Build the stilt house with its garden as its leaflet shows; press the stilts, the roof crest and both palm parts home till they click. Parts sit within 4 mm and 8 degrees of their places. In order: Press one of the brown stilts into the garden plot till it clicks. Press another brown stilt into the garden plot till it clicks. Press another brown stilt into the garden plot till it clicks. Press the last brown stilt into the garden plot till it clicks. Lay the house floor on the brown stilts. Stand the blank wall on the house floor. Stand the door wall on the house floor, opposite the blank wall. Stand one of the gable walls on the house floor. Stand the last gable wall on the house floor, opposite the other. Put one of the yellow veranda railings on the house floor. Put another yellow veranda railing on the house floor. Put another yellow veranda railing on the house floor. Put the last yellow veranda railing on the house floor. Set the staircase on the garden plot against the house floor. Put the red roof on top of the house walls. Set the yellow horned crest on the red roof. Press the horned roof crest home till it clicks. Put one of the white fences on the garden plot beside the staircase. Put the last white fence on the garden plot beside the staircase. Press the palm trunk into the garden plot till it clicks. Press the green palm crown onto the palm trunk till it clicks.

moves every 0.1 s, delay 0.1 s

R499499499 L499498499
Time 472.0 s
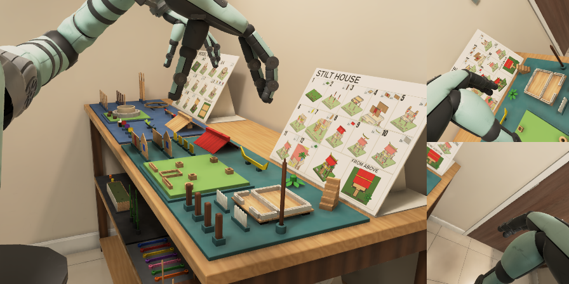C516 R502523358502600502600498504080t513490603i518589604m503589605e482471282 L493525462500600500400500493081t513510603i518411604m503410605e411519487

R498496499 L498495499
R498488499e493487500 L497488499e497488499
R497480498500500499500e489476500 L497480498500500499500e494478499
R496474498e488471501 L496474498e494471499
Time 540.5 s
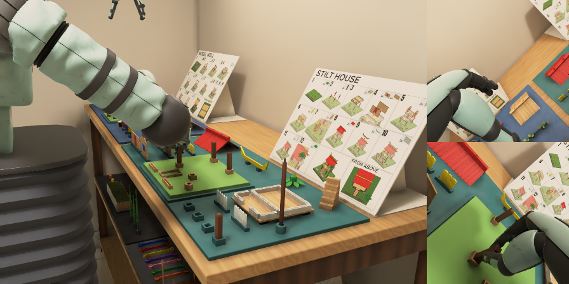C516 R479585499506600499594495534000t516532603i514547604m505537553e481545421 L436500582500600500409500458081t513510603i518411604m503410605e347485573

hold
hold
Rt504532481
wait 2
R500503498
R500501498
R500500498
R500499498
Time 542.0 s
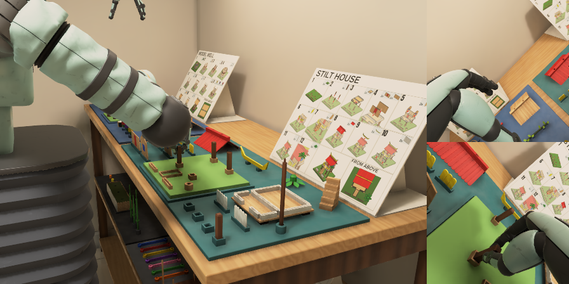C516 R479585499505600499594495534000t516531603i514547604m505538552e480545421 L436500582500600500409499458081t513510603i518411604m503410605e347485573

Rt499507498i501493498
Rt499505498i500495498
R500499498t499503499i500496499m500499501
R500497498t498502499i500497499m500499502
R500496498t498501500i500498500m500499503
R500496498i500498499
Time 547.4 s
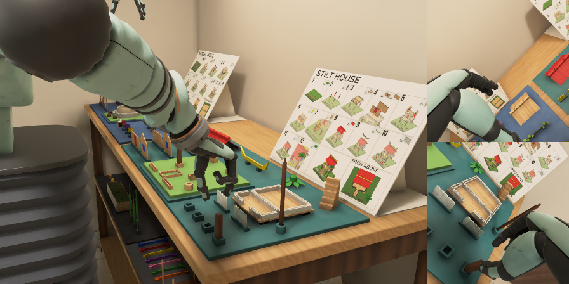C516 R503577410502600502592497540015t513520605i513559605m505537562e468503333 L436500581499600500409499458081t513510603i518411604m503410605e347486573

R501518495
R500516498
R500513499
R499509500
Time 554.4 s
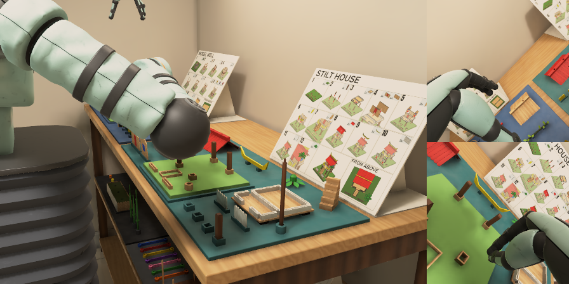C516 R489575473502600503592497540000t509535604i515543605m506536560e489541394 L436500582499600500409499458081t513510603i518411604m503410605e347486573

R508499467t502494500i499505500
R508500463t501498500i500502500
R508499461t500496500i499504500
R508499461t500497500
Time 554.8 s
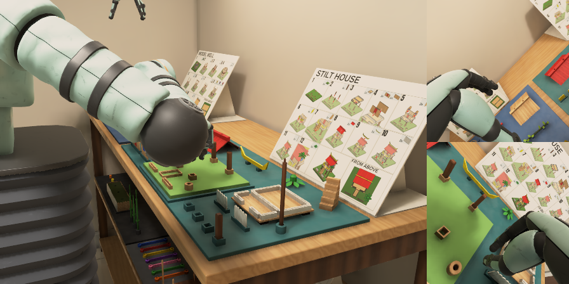C516 R493575457502600503592497540001t513529604i513550605m506536563e487537374 L436500582500600500409499458081t513510603i518411604m503410605e347486573

R508499461t500496500i499504500e493480459
R508499461i500503500
R508499461t500497500i500503500
R508499461i500503500
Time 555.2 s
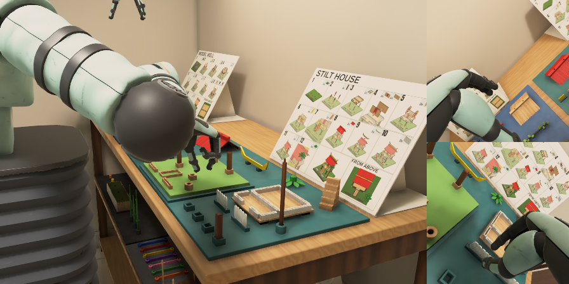C516 R496575442502600503592497540007t512525604i513553605m506536563e485531360 L436500582500600500409500458081t513510603i518411604m503410605e347486573

R508499462t501498500
R508499462t501497500i500503500
R507499464500500501500t500497500
R506499466t500497500i500503500
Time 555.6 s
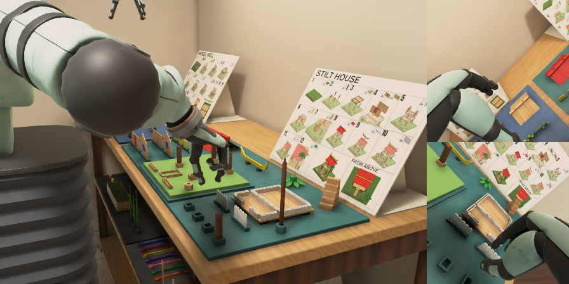C516 R500575425502600503592497540011t513522604i513556605m506536563e477518344 L436500581500600500409499458081t513510603i518411604m503410605e347486573

R506499470
R505500473
R505503478
R503507483
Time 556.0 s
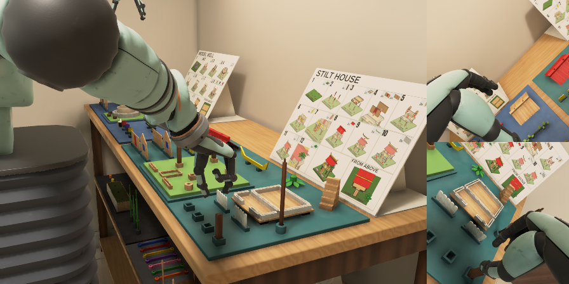C516 R502576413501600503592498540014t513520604i513559605m506536563e470506335 L436500581499600500409499458081t513510603i518411604m503410605e347486573

R501512489
R500516494
R500516498
R499514499
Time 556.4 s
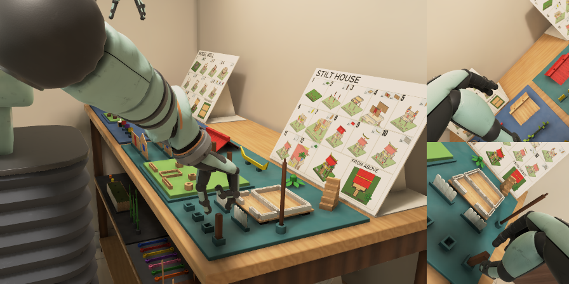C516 R503583409501600503592498540014t513520604i513559605m506536563e467507333 L436500581499600500409499458081t513510603i518411604m503410605e347486573

R499510499
R499506499
R499502500
hold
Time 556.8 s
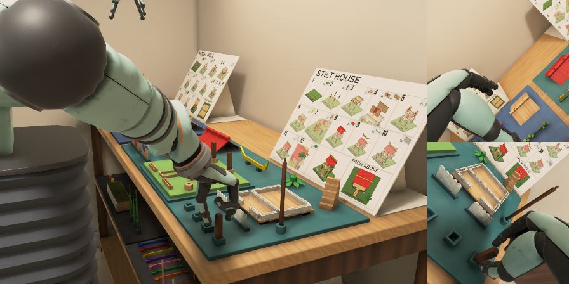C516 R503587409501600503592498540014t513520604i513559605m506536563e467510333 L436500581499600500409499458081t513510603i518411604m503410605e347486573

hold
Rt500501500i500498500
Rt500504499i500497499m500500499
R500499499t500502500i500499500
Ri500499500
Rt500504499i500496499m500500499
Rt500501500i500499500m500500501
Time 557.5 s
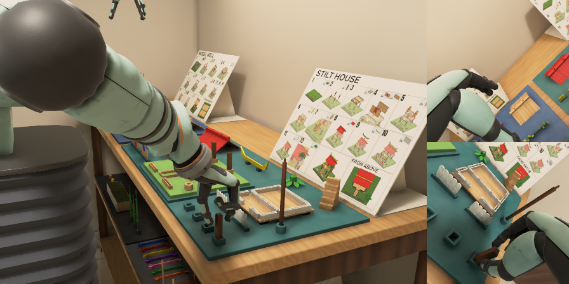C516 R503587409501600503592498540011t513522604i513557605m506536562e467510333 L436500581499600500409499458081t513510603i518411604m503410605e347486573

Rt500501500i500499500m500500501
Rt500504499i500496499m500500499
Rt500499500i500501500m499500500
Rt500503500i500498500m500500499
Rt500499501i500502501m500500501
Rt500502501i500498501
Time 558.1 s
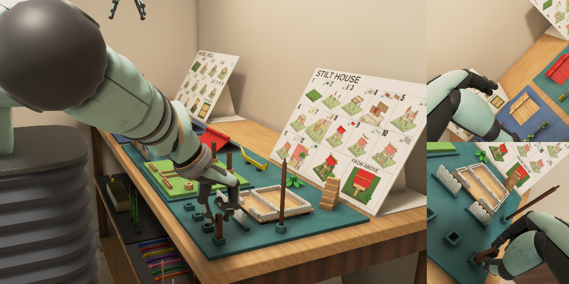C516 R503587409501600503592498540006t513526604i513554605m505536562e467510333 L436500581499600500409499458081t513510603i518411604m503410605e347486573

Rt500503501i500497501
Rt500504500i500496500
Rt500505500i501494500
Rt500505500i501494500
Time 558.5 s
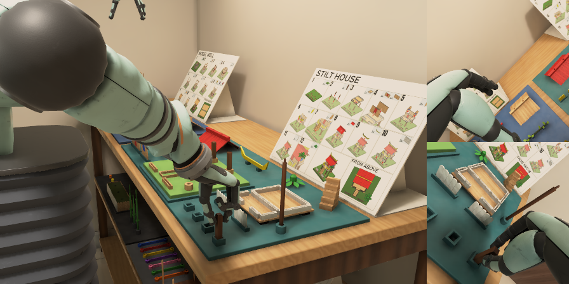C516 R503587409501600503592498540002t513529605i513551606m505536562e467510333 L436500581499600500409499458081t513510603i518411604m503410605e347486573

Rt499503500i500496500
Rt500504498i500496498
Rt501508497i501492497m500500498
Ri501492497m500500497
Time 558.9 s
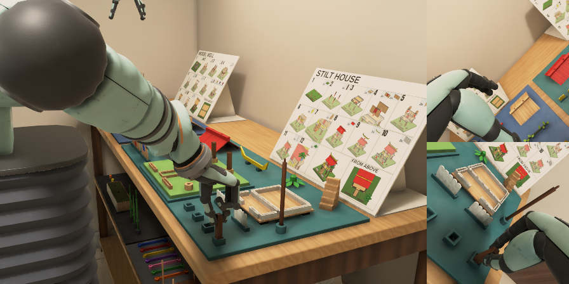C516 R503587409501600503592498540000t513530604i513549606m505536562e467510333 L436500581499600500409499458081t513510603i518411604m503410605e347486573

Rt501509497i501491497
Rm500500497
hold
Rm500500497
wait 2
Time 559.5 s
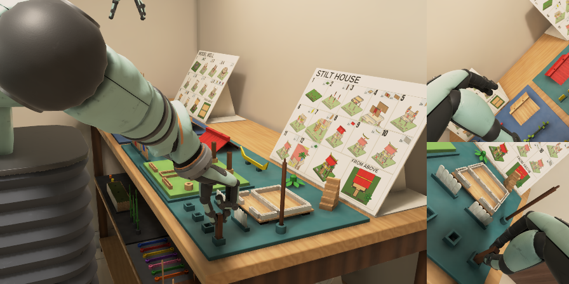C516 R503587409501600503592498540000t513531604i513549606m506537557e467510333 L436500581499600500409499458081t513510603i518411604m503410605e347486573

R499497500m500500497
R499495500
R499494499
R499493499
R499493500m500501499
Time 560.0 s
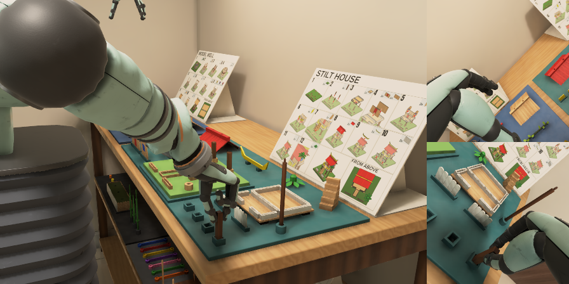C516 R503586409501600503592498540000t513531604i513549606m506537554e467509333 L436500581499600500409499458081t513510603i518411604m503410605e347486573

R499492500
R499491500
R500492499
R500495499
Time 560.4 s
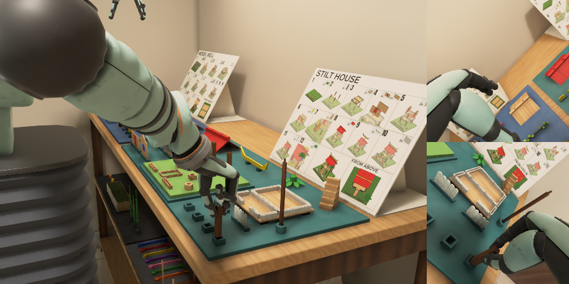C516 R503583409501600503592498540000t513531604i513549606m506538553e467507333 L436500581499600500409499458081t513510603i518411604m503410605e347486573

hold
hold
R499494500
R499489500
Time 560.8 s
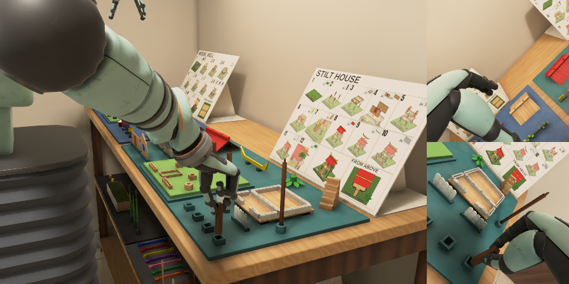C516 R503582409501600503592498540000t513531604i513549606m506538553e467506333 L436500581499600500409499458081t513510603i518411604m503410605e347486573

R499486502
R498485504
R497488510
R495493516e510509508
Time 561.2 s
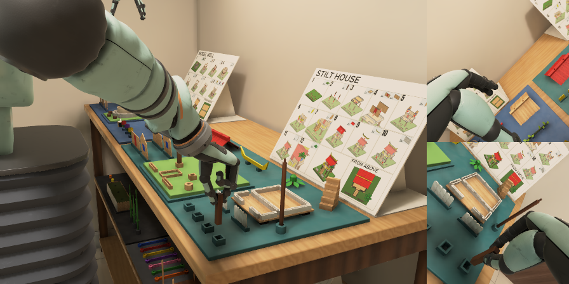C516 R503577410501600503592498540000t513531604i513549606m506538553e468503333 L436500581499600500409499458081t513510603i518411604m503410605e347486573

R494497522
R493498527
R493498531
R492498534
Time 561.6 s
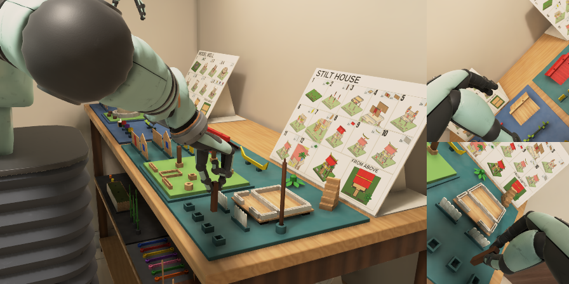C516 R501575421501600503592498540000t513531604i513549606m506538553e475514340 L436500581499600500409499458081t513510603i518411604m503410605e347486573

R491498536
R490498535500500499500
R490499535
R491499536501500499500
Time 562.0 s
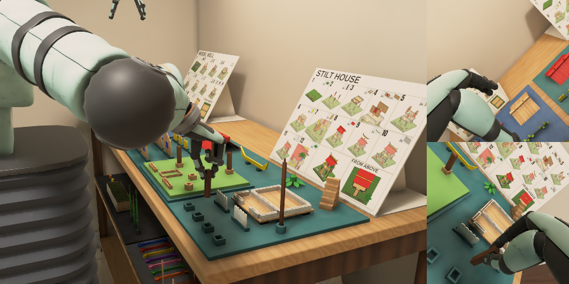C516 R497575437502600502592497540000t513531604i513549606m506538553e482528355 L436500582499600500409499458081t513510603i518411604m503410605e347486573

R491499536
R491499535e511518540
R491498535501501499500
R492498534
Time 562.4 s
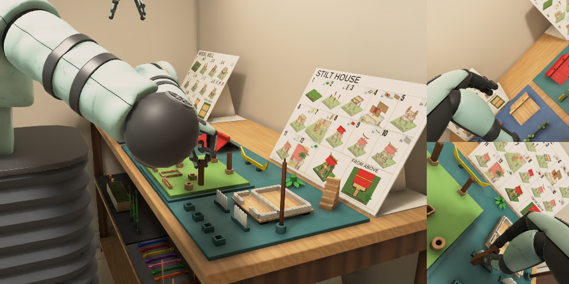C516 R494575453503600503592497539000t513531604i513549606m506538553e487537372 L436500582499600500409499458081t513510603i518411604m503410605e347486573

R492499532
R492499530501500499500
R492499527
R493498524501500499500
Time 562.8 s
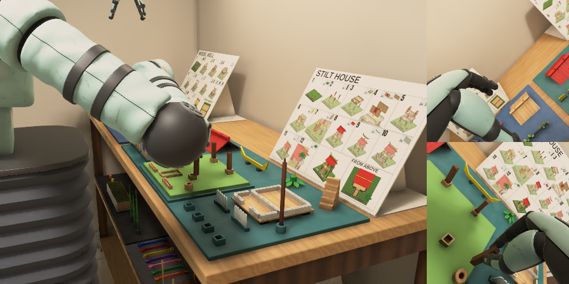C516 R491576468504600504592495539000t513531604i513549606m506538553e488542388 L436500582499600500409499458081t513510603i518411604m503410605e347486573

R494499519e500502523
R496501515
R497504511
R498507506
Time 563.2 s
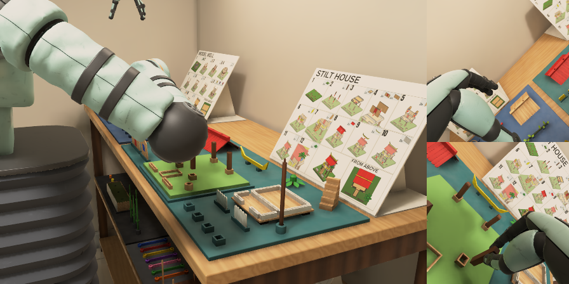C516 R489576476504600504592495539000t513531604i513549606m506538553e488543395 L436500582499600500409499458081t513510603i518411604m503410605e347486573

R499507502
R499505499
R499502499
hold
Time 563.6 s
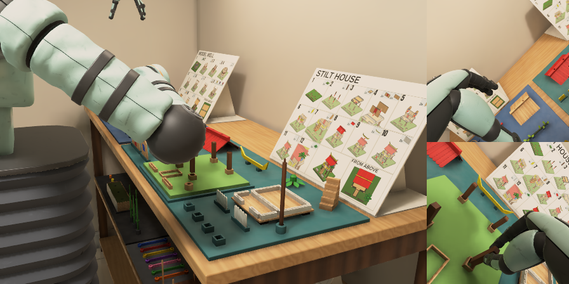C516 R489579478504600504592494539000t513531604i513549606m506538553e487544396 L436500582499600500409499458081t513510603i518411604m503410605e347486573

hold
hold
R500499497501501499500
R499499496
R499500497
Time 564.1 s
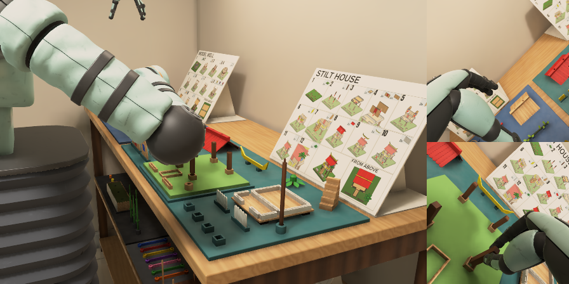C516 R489580478505600505592494538000t513531604i513549606m506538553e487545396 L436500582499600500409499458081t513510603i518411604m503410605e347486573

hold
R500501499
R500502499
R499502499
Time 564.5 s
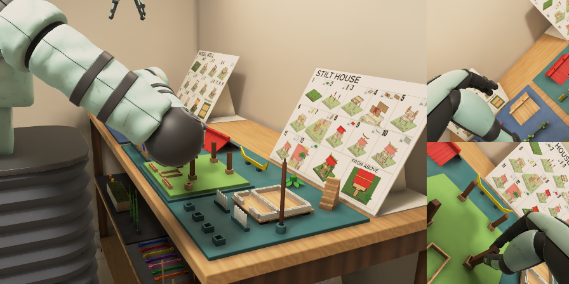C516 R488580477505600505592493538000t513531604i513549606m506538553e486545395 L436500582499600500409499458081t513510603i518411604m503410605e347486573

R499502499
R499503499
R499503499
R500501498
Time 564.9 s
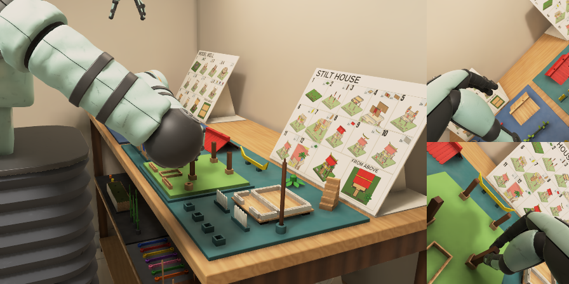C516 R488582478505600505592493538000t513531604i513549606m506538553e486546395 L436500582499600500409499458081t513510603i518411604m503410605e347486573

R500500498
hold
hold
R499499499
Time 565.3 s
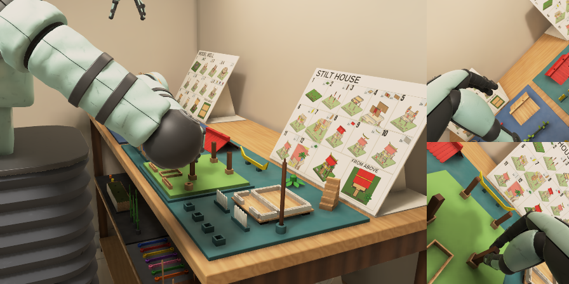C516 R488583477505600505592493538000t513531604i513549606m506538553e486546395 L436500582499600500409499458081t513510603i518411604m503410605e347486573

hold
Rt502511496i502487495
Rt503522491i504477489m500500501
Rt505532482i507467479
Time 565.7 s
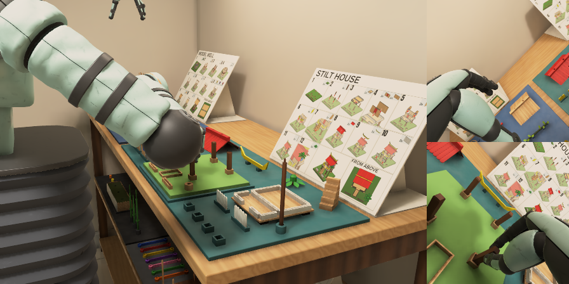C516 R488583477505600505592493538000t513531604i513548605m506538553e486546395 L436500582499600500409499458081t513510603i518411604m503410605e347486573

R500499499t505534480i508467478
R500500499i507467478m500500499
R499501499t505533481
R499502499
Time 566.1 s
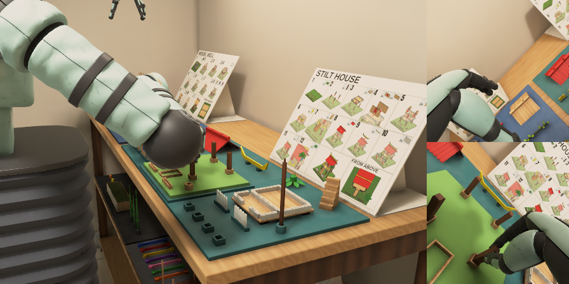C516 R488583478505600505592493538000t513532604i513548605m506538554e486546395 L436500582499600500409499458081t513510603i518411604m503410605e347486573

R500503498
R500503498
R500504498
R500506498
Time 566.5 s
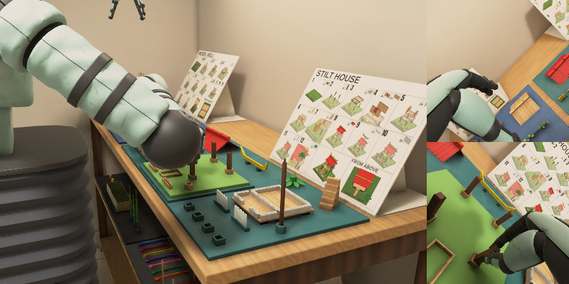C516 R488584478505600505592493538000t513532604i513547605m506538553e486546395 L436500582500600500409500458081t513510603i518411604m503410605e347486573

hold
hold
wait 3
R500503498
R500501498
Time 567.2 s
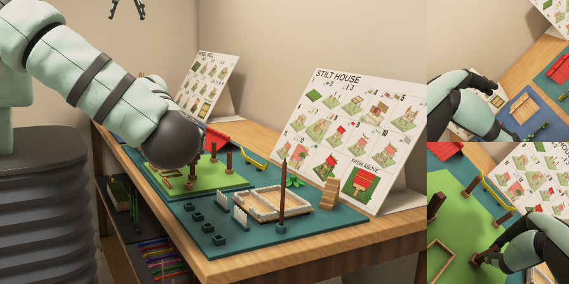C516 R488584478506600505592493538000t513532604i513547605m506538553e486546395 L436500582500600500409500458081t513510603i518411604m503410605e347486573

R500500498
R499499499e501498501
hold
hold
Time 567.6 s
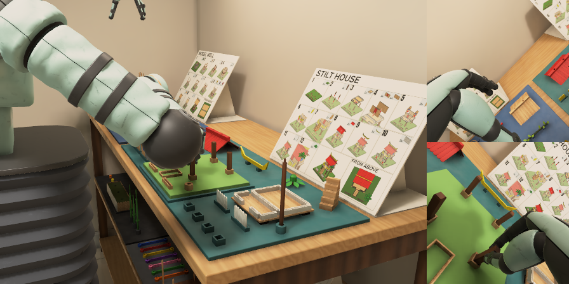C516 R488584478505600505592493538000t513532604i513547605m506538553e486546395 L436500582499600500409499458081t513510603i518411604m503410605e347486573

hold
Rt504527486i506472484m500500499
Rt503520491i504479489
Rt502514495i503485494
Rt502510497i502488496
Rt501508498i500490497
R499499499t501506498i500492497
R499498499t501505499i501493498m500500501
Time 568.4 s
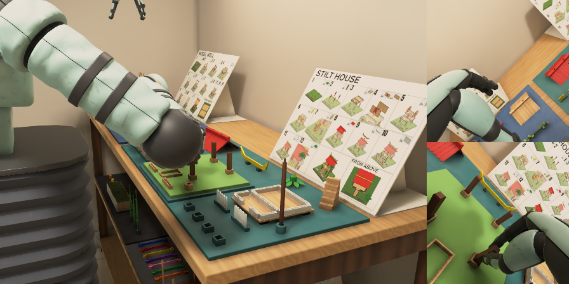C516 R488584477505600505592493538000t513531605i513548606m506538552e486546395 L436500582499600500409499458081t513510603i518411604m503410605e347486573

R499497499t501504499i501494498m500500502
R499496498i500495498m500500503
R499495499t500504499i500496499m500499503
Rt500503499m500499503
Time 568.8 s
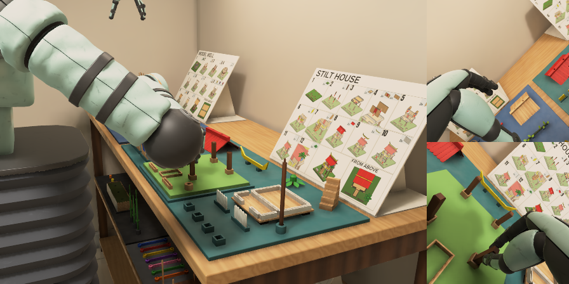C516 R488583477505600505592493538001t514530605i513549606m506537554e486546395 L436500582499600500409499458081t513510603i518411604m503410605e347486573

Rm500500503
hold
Rm500500502
Rt500502500i501497499
Rt500501500i500499500m500500499
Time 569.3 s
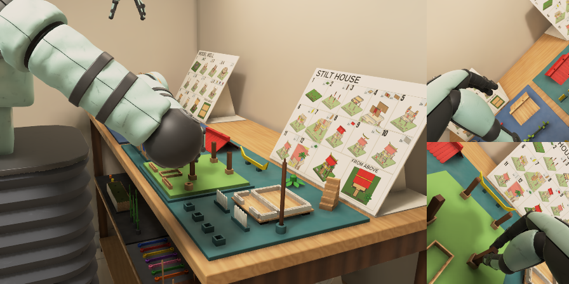C516 R488583478505600505592493538001t513530605i513550606m506537558e486545395 L436500582499600500409499458081t513510603i518411604m503410605e347486573

Rt500499500i500501500
Ri500501500m500500499
Rt500498500i500502500
Rt500497500i499503500
Rt500494500i499506500m500500501
Rt500491499i500509499m500500502
Ri500507499m500499503
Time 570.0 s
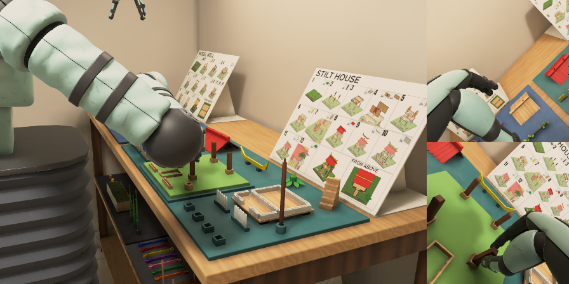C516 R488583478505600505592493538008t513525605i512555606m506537558e486545395 L436500582499600500409499458081t513510603i518411604m503410605e347486573

Rt500496500
Ri500501500m499500503
hold
R500498498
R500494498
